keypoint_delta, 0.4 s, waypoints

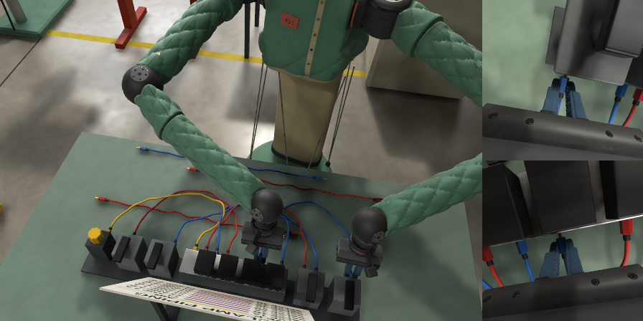R 56 1075 468, -4 97 -25, -98 1 19, 12. L 309 1075 416, -5 97 -24, -98 0 22, 12. Base. Camera 1991, 0 79 61, 100 0 0

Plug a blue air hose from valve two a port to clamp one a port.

R499500494488499501510499497 L499500494511499497488499502
